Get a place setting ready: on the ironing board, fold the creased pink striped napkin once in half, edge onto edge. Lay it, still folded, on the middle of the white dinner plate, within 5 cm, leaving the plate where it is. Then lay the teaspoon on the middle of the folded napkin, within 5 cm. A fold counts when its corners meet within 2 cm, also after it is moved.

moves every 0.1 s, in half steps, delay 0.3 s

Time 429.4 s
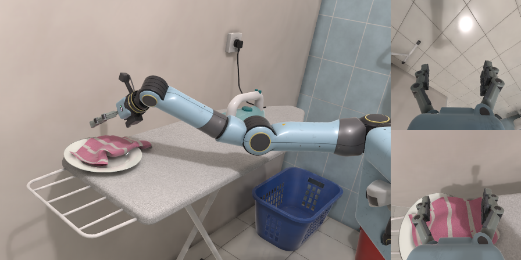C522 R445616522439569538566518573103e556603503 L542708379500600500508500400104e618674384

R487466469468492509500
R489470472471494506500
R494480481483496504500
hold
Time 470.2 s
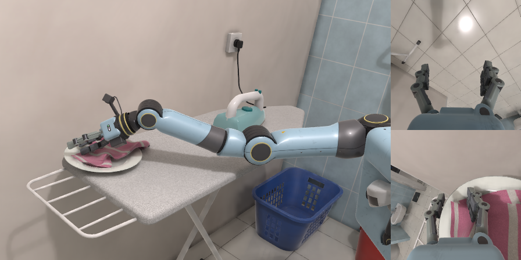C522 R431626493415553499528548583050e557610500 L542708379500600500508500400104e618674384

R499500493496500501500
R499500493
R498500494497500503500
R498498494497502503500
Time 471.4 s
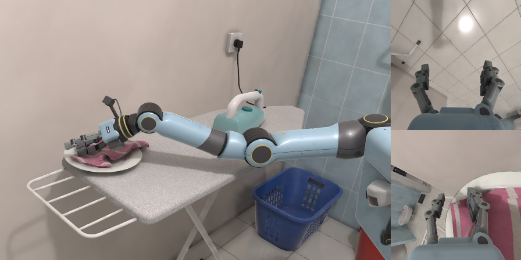C522 R430625489413549497527553580051e558611499 L542708379500600500508500400104e618674384

hold
hold
hold
hold
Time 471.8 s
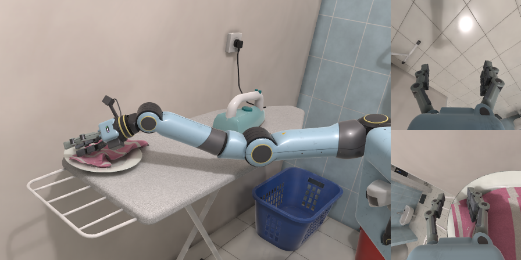C522 R430625489413549496527554580050e558611499 L542708379500600500508500400104e618674384

hold
R503478500
R506456500
R510438502
R515442508499502498512
R523450530499506490500
R535458552498510483527
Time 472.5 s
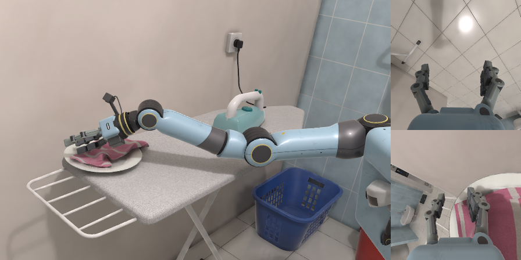C522 R431618489413548496527554580051e557610499 L542708379500600500508500400104e618674384

R547466573497514476500
R554476583498516470522
R557478591498518467500
R558478588498518470520
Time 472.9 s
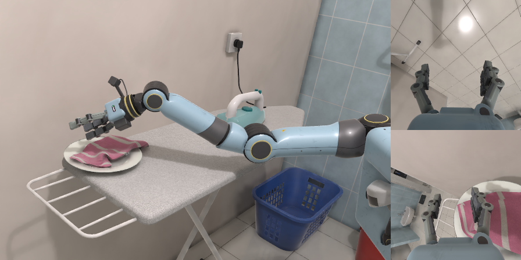C522 R437609498418557501537552577078e557608502 L542708379500600501508501400104e618674384

R551482577498516473500
R538486559499512477500
R522492534499508487500
R510496515500504494500
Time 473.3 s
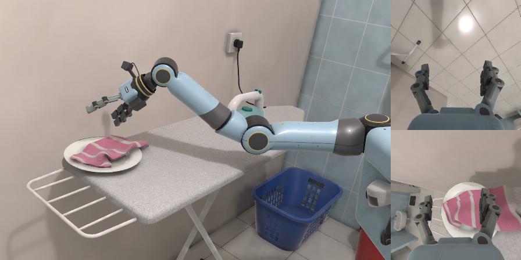C522 R448605514431572508555544571104e556603509 L542708379500600501508500400104e618674384

hold
hold
R502498499
R502496499 L500496500
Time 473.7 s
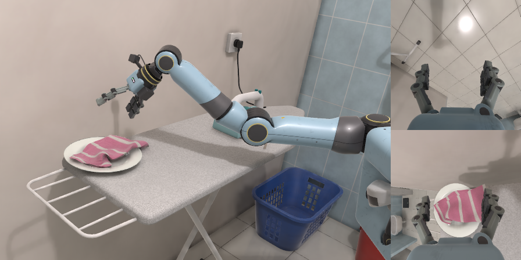C522 R451605519436576511560541569104e556600511 L542708379500600500508500400104e618674384

R502490499e502490499 L500490500e500492500
R502480499e503478500 L500480500e500482500
R503468500e506464500 L500472500e502470499
R503462500e508454501 L500466500e503462500
R501454502e508444501 L500458500e503454500
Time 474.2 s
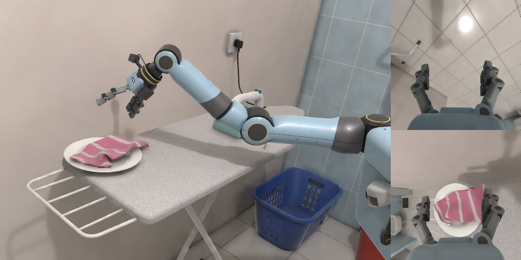C522 R451603519436576511560541569104e556598511 L542706379500600500508500400104e618673384

R500448500e510436499 L500448500e502452499
R502444499e510432499 L502444499e500452500
R502448499500500500500e510436499 L500448500e500452500
R501452502e508440501 L500454500e503452500
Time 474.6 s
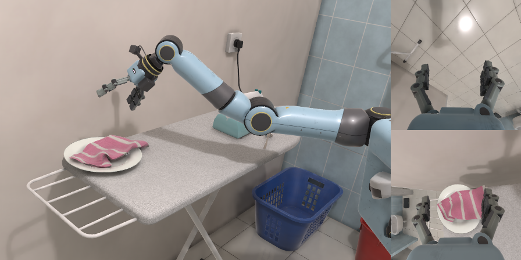C522 R451595519436576511560541569104e558587511 L542699379500600500508500400104e618664384

R501454502e508442501 L501456502e503452500
R501454502e508440501 L500456500e503454500
R502456499e508442501 L500458500e503454500
R500460500e508444501 L502460499e504454499
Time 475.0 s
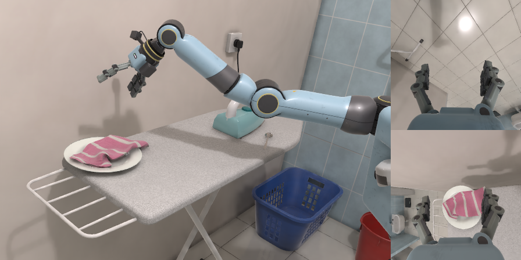C522 R451585519436576511560541569104e560574511 L542689379500600500508500400104e618654384

R500458500e508440501 L503456500e504454499
R501456502e508438501 L502456499e503454500
R502454499e508438501 L500456500e503454500
R500456500e508436501 L500458500e503454500
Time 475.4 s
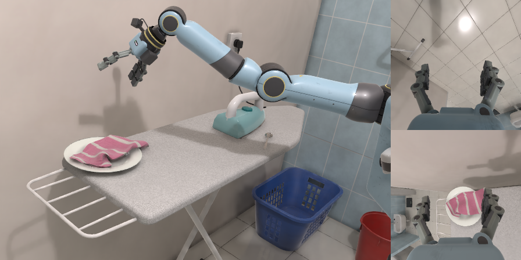C522 R451577519436576511560541569104e561562511 L542681379500600500508500400104e618645384

R500458500e508434501 L500458500e503454500
R501458502e508430501 L500458500e503454500
R500454500e513414499 L500454500e503454500
R502452499e513414499 L501454502e503454500
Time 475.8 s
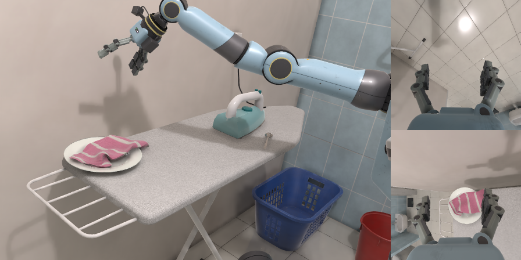C522 R451568519436576511560541569104e563548511 L542672379500600500508500400104e618636384

R503452497e511424501 L503456500e503454500
R504450499500500500500e508436501 L503456500e503452500
R503442500e508438501 L500452500e503450500
R504434502500500503500e507440502 L500448500e500450500
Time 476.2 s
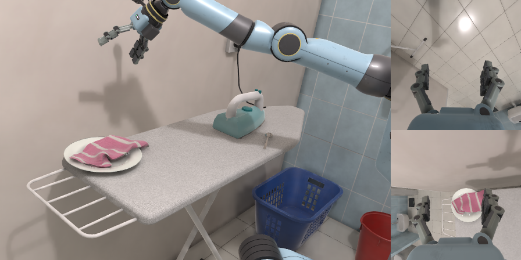C522 R451558519436576511560541569104e566532511 L542663379500600500508500400104e618627384

R504438502e506446500 L500454500e503452500
R504440502e506448500 L502454499e503452500
R504442502500500500500e506448500 L502454499e503450500
R506436500e506446500 L503448500e502450499
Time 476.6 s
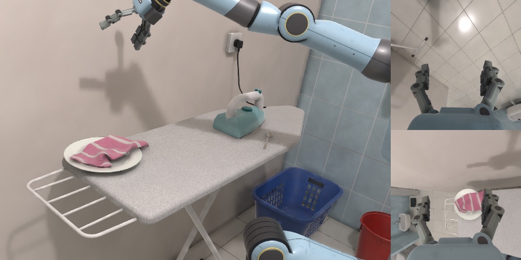C522 R452546519434575511559542569104e567520511 L542653379500600500508500400104e618616384

R504438499498500501500e506446500 L501450502e501450502
R503440500e504448499 L501452502e501452502
R503444500e503448500 L500454500e500452500
R503446500500500500500e503450500 L500456500e502452499
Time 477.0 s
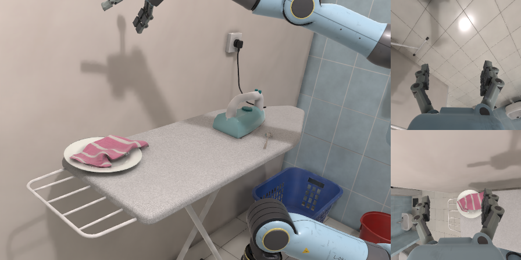C522 R452536519434574510559543569104e568510511 L542645379500600500508500400104e619606384

R503452500e503450500 L500460500e503452500
R502464499e503458500 L502468499e503460500
R500476500e503470500 L503478500e503476500
R500486500e502486499 L503488500e500490500
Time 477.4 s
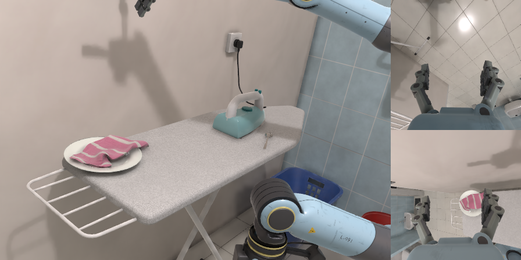C522 R453525519433574510558543569104e569500511 L542636379500600500508500400104e619596384

hold
hold
hold
R507502505500502500497e484560500
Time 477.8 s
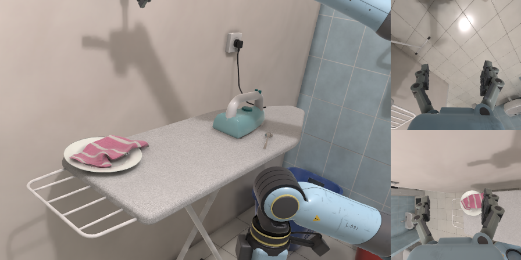C522 R453521519433574510558543569104e569496511 L542632379500600500508500400104e620593384

R518510506499504498500
R524522506497504497500
R524518506497504497500
R536526508496508495496
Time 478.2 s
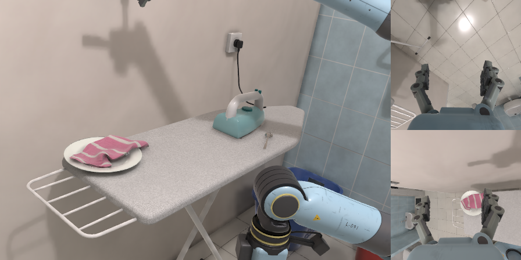C522 R454521519433574511559543568101e567506511 L542632379500600500508500400104e619593384

R560544514493514492500
R581564520491518489495
R588570525491518487500
R590570525490518485495 L500498500
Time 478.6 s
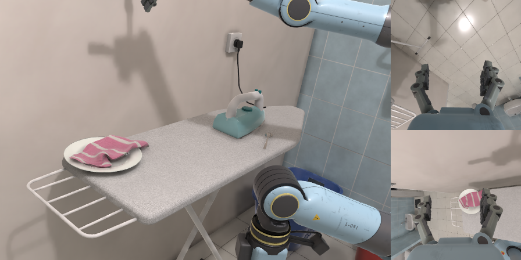C522 R462527521436576512564544563097e566524512 L542632379500600501508500400104e619593384

R592570524490520485500
R592572524490520488495
R589572523490520495500
R588570525490520498495
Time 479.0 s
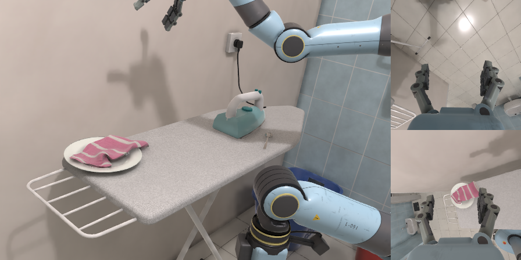C522 R477539525443581514574542553087e571545517 L542632379500600500508500400104e619593384

R589570523490520501500
R589570523490518501495
R589572523490518501500
R589570526490518501496
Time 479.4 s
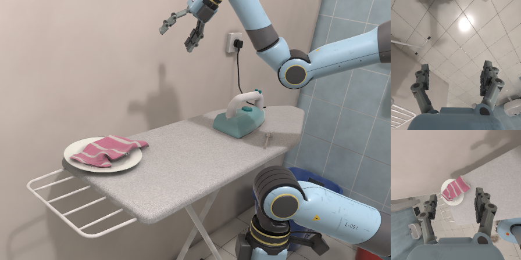C522 R497555531447583516581544538077e581564524 L542632379500600501508501400104e619593384

R588570525490518501500
R588570525490518498495
R589570523489518494500
R591570522488518486495
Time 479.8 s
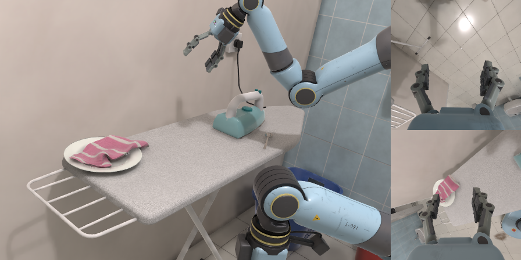C522 R512567535448583517584547526069e598578536 L542632379500600501508501400104e619593384

R592570524486518478500
R592570524485518473495
R592572524484520472500
R592572524484520472495
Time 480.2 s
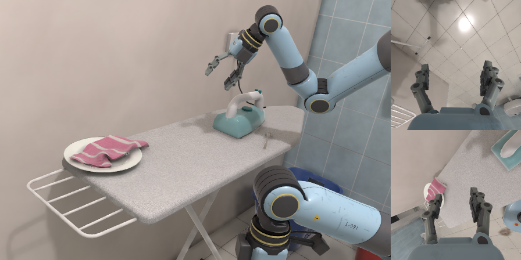C522 R530580539454587517589544513059e614582551 L542632379500600501508501400104e619593384

R592570524484520472500
R593570522484518472496
R593570522482520473500
R592568524483520475495
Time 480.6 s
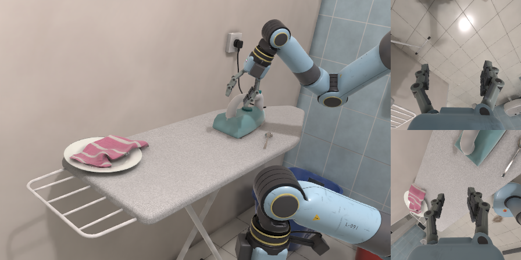C522 R548595544472595513596528497049e629577566 L542632379500600501508501400104e619593384

R587568527486520481500
R576568532488516486500
R558566537
R541560541
